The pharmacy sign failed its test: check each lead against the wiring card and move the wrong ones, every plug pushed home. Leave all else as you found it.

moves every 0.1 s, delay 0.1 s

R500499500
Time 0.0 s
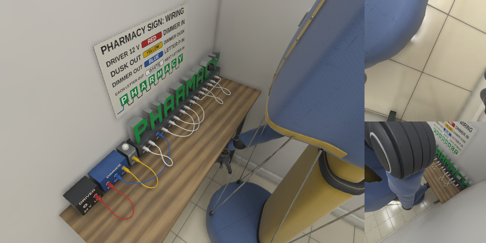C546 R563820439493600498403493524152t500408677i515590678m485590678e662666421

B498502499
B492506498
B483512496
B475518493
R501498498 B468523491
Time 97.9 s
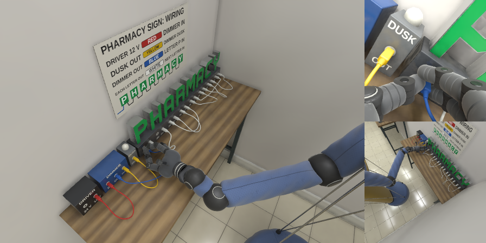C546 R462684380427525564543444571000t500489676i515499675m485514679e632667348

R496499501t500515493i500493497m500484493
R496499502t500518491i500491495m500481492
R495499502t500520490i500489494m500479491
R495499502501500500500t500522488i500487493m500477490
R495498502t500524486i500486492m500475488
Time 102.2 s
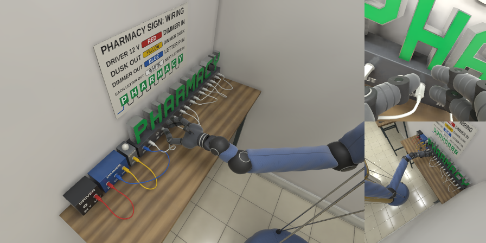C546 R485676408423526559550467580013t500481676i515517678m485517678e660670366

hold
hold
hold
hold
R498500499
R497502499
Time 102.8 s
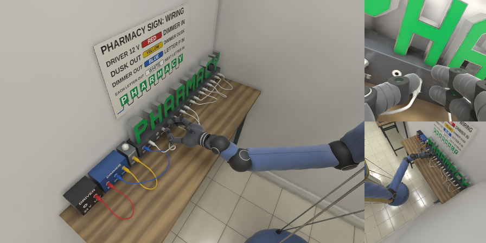C546 R485677409423526558550468580013t500481676i515517678m485517678e660670367

R496503498
R497504498
R497504499
R497503500
R497502500
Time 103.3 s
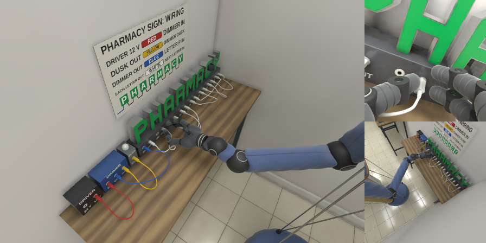C546 R483680409423526558550468580013t500481676i515517678m485517678e659670366

R498503500
R498503500
R498503501
R497502501
R497502501
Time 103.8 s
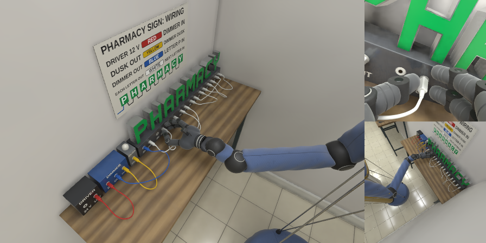C546 R481682410423526558550468580013t500481676i515517678m485517678e657670366

R498502501
R498502500e498499506
R499501500
hold
hold
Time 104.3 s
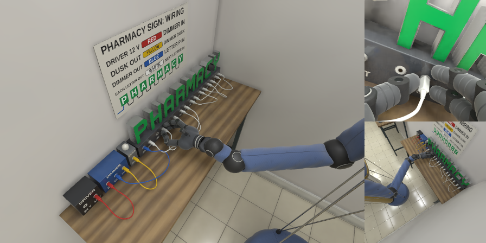C546 R481684411423526558550468580013t500481676i515517678m485517678e657670368

R500499498t500501500i500499500m500499500
R500500498t500504500i500496500m500495500
hold
Rt500504500i500496500m500495500
Rt500499500i500495500m500501500
hold
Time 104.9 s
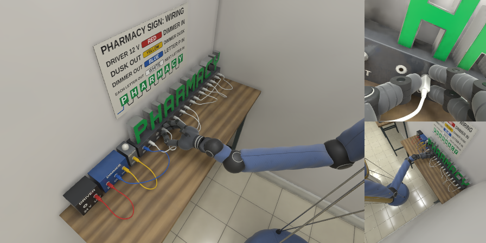C546 R481684410423526558550468580007t500484677i515513678m485514679e657670367

Ri500495500
Ri500495500
Ri500495500
Ri500495500
Rt500501500i500499500m500498500
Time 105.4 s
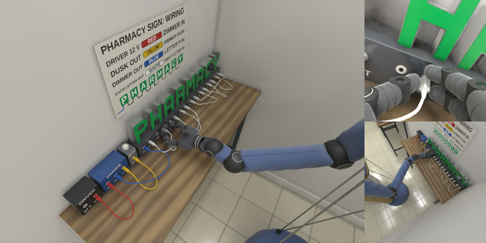C546 R480684410423526558550468580006t500483676i515506678m485516678e657670368

Rt500511496i500493497m500490497
Rt500521490i500486492m500482492
Rt500528486i500480489m500477489
hold
hold
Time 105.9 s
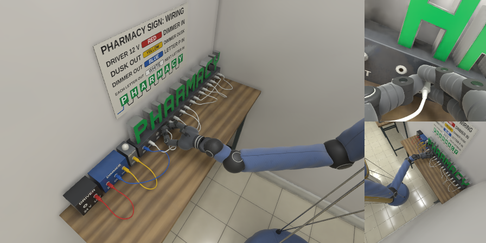C546 R480684410423526558550468580000t500489675i515498674m485514678e656670368

Ri500487493
Rm500477490
hold
R502499498
R503499497
R504499496
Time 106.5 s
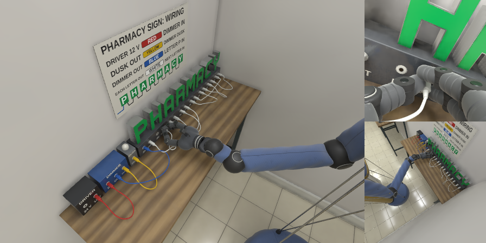C546 R481684410423526558550468580000t500489675i515498674m485514678e657670367

R506499495
R507499494m500476489
R507499494i500486493
R507499494
R506500495
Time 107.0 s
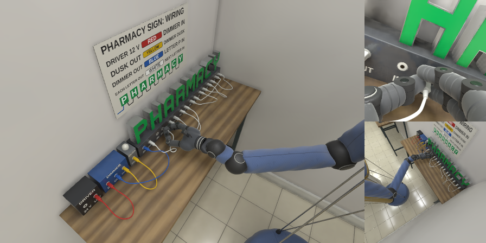C546 R483684409423526558550468580000t500489674i515498675m485514679e659670366

R504500495i500486492
R503499496
R503499497
hold
hold
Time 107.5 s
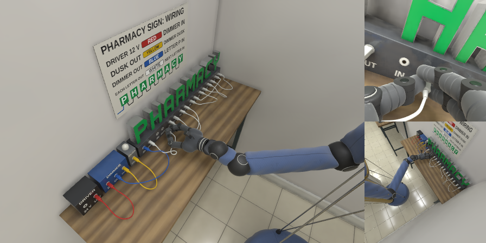C546 R485684408423526558550468580000t500489674i515498675m485514679e661671366

hold
R499497496
R498496493
R496496491
R495497489
R493498488
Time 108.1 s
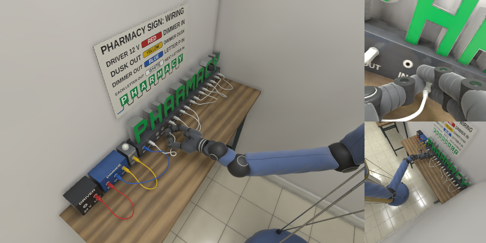C546 R484683405423526558550468580000t500489674i515498675m485514679e659671363

R492498489
R492498490e491499498
R492499491
R493500493
R495500495
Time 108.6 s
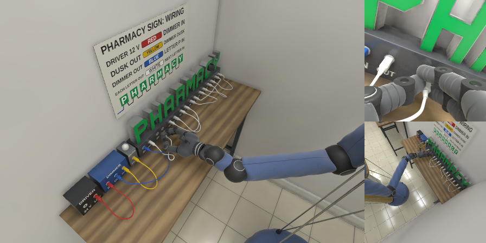C546 R479683400423526558550468580000t500489674i515498675m485514679e654671360

R497499497
hold
hold
hold
R500499500
R499500503
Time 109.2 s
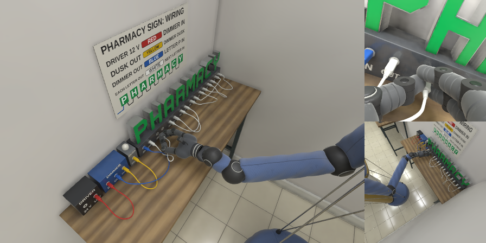C546 R478684399423526558550468580000t500489674i515498675m485514679e653670360

R497500504
R497499503
R497499501
R498499501
R497498502
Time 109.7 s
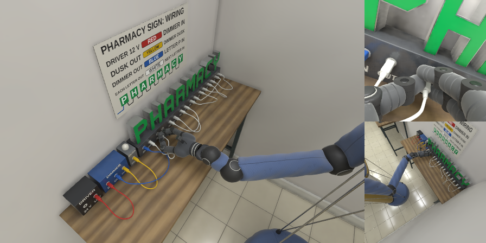C546 R477684401423526558550468580000t500489674i515498675m485514679e652670361

R497498502
R496498502
R496499502
R496499503
R494499504
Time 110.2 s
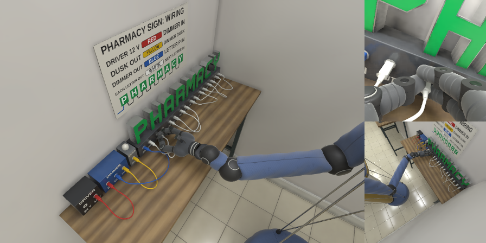C546 R475684402423526558550468580000t500490674i515498675m485513678e651670361

R493498505
hold
hold
R499499501
R502500500t500518491i500492495m500481492
R502500499t500505498i500505500m500492497
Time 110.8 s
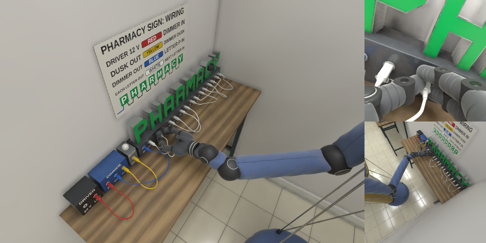C546 R475684402423526558550468581000t500489674i515498675m485513678e650670361

R502499499t500495502i500517503m500502500
R504498497t500492502i500518503m500503499
R507496495t500492502m500503499e505500503
R508491494t500493501m500503499
R507488494t500498500m500501500
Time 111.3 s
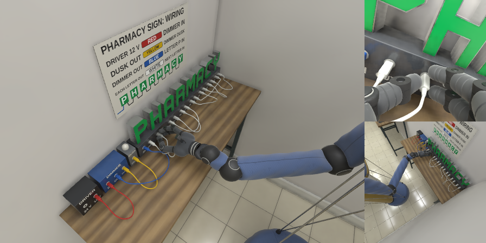C546 R477683401423526558550468580012t500482676i515516678m485516678e653670361

R505492496
R502496498t500502500
hold
hold
R504493501500500501500
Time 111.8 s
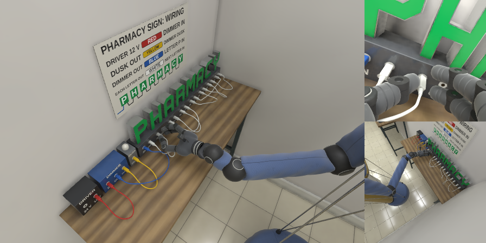C546 R479681400423526558550468580013t500481677i515517678m485517678e654670361

R509488504499500501500
R514487509499499501500
R515488514499499501500
R516489518498499501500e517499517
R517490520498499502500
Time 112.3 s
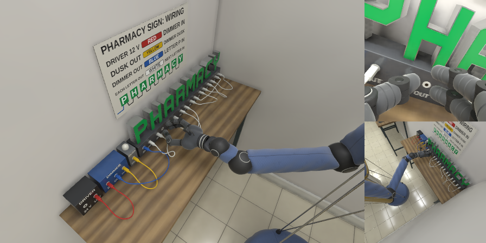C546 R485675407422526557550471582013t500482677i515517678m485517678e661670366

R520492523498499502500e523498521
R521494525497500502500
R521495528497500502500e524495524
R520497529498499501500
R520498530498499501500
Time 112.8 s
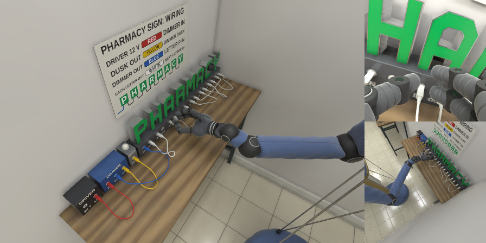C546 R496672422421527555550477584013t500482677i515517678m485517678e674668378

R521499529498499502500
R521500527498499502500e527491525
R519501525497499502500
R516501526498499502500
R515503525498499501500
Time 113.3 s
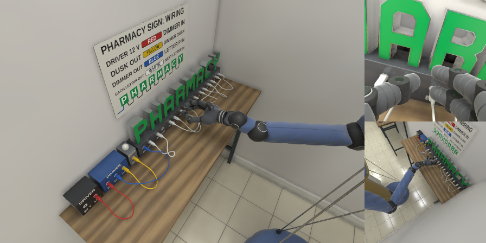C546 R507673438419527552549483585013t500482677i515517678m485517678e687664389

R514505523498499501500
R513506519498499501500e516492517
R511506516
R508506512499500501500
R504504506
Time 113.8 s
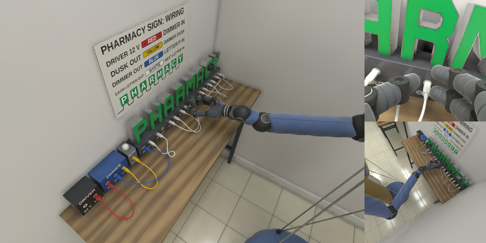C546 R513677448418527550549486586013t500482677i515517678m485517678e695661396

R502500501
hold
R500498499
hold
R498500500
R497502501
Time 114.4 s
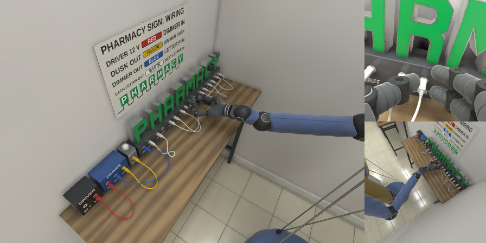C546 R513678449418527550549487586013t500482677i515517678m485517678e695661396

R496502501
R496502501
R496502501
R497503501
R498503501
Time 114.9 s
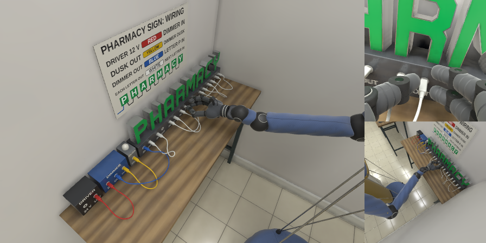C546 R511680450418527550549487586013t500482677i515517678m485517678e692661396

R498503500
R497503500
R497503501
R497503501e498498506
R497503501
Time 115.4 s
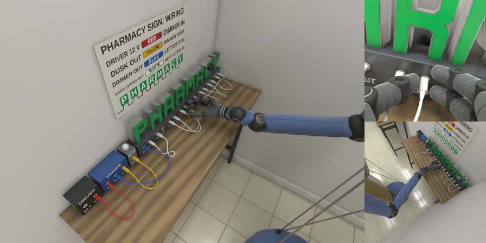C546 R509683451418527550549487586013t500482677i515517678m485517678e690661396

R498503501
R498503500
hold
hold
hold
hold
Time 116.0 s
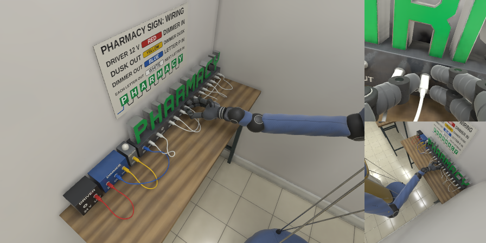C546 R508684452418527550549487586013t500482677i515517678m485517678e690661397

Ri500496500m500496500
R499499499
Rm500496500
Ri500496500m500495500
hold
Ri500496501m500501500
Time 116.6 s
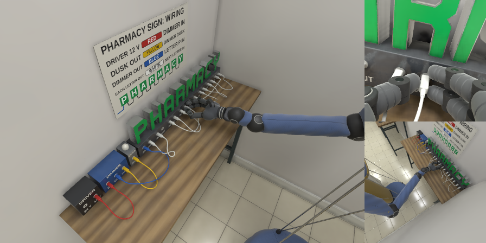C546 R508684452418527550549487586008t500482677i515511678m485512678e689661397

Ri500496501m500501500
Rt500501499i500501500m500498499
Rt500510496i500494497m500491497
Rt500507498i500497498m500493498
Rt500507498i500496498
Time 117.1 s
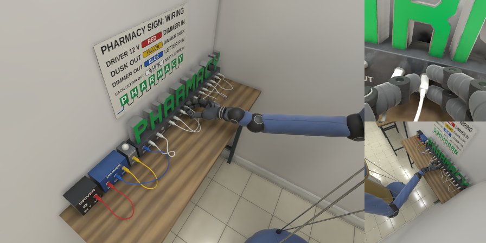C546 R508684452418527550549487586002t500485675i515507676m485512678e689661397

Rm500493498
Rt500506497i500498499
Rt500507497i500498499m500492497
Rt500508497i500497499m500491497
Rt500508497m500490496
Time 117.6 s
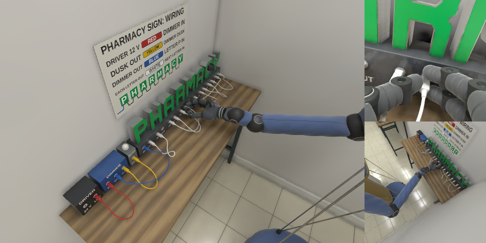C546 R508684452418527550549487586000t500486675i515505675m485512678e689661397

Rt500509497i500498499
Rt500509496i500498499m500489495
hold
hold
hold
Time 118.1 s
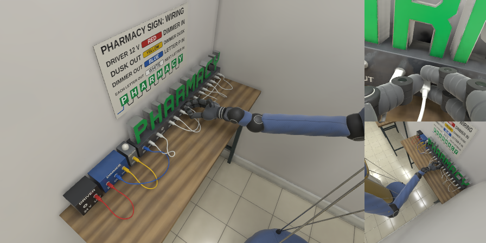C546 R508684452418527550549487586000t500487675i515503674m485512678e689661397

hold
R502499498
R504498497
R505498496t500511495i500497499m500487495
R506498495t500514494i500495498m500485494
R507498494t500515493i500494498m500483493
R506497495t500515493m500482492
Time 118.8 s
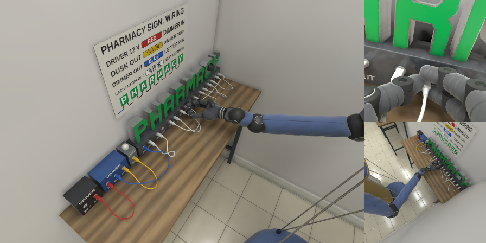C546 R509684451418527550549487586000t500489674i515501674m485512678e691661396

R507498495t500515493i500494497m500481492
R507498495t500515493i500493497
R506498496
R504499496t500515493i500492497m500485493
Ri500491496m500485493
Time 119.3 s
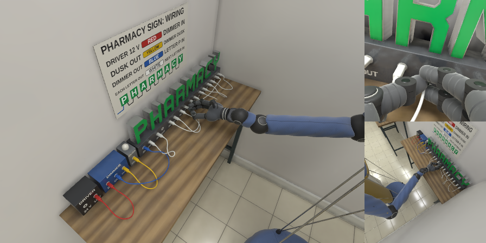C546 R512684450418527551549487586000t500491674i515502674m485506677e693661395

R503498496t500516491i500490495m500484492
Rt500517491i500489495m500483492
Rt500518490i500488494m500482491
hold
R501498497t500519489i500487494m500481490
R500498498t500520489
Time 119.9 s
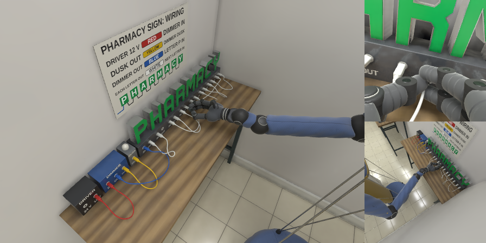C546 R512684450418527551549487586000t500492674i515501674m485506678e694661395

R498497499t500521488i500486493m500480489
R497497500
R496497501t500522488i500486493m500479489
R495497502
R495497502
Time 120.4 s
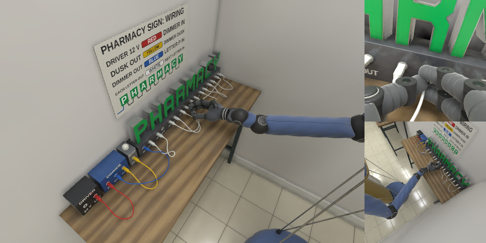C546 R512684450418528551549486586000t500492674i515501675m485506678e693661395

hold
hold
hold
R498497499t500519489i500488494m500482490
R499497498t500508496i500499499m500493496
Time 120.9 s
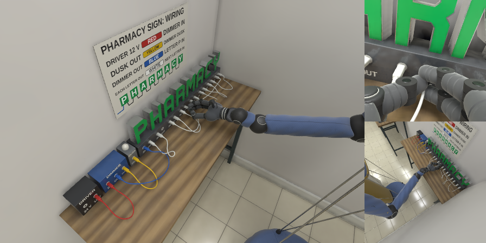C546 R511684450418528551549487586000t500492674i515501675m485506678e692661395

R500498498t500494501i500512502m500507499
R499498498t500489502i500516503m500511500
R498498499t500487503m500512501
R497498501m500511502
R496498502t500497501m500505501
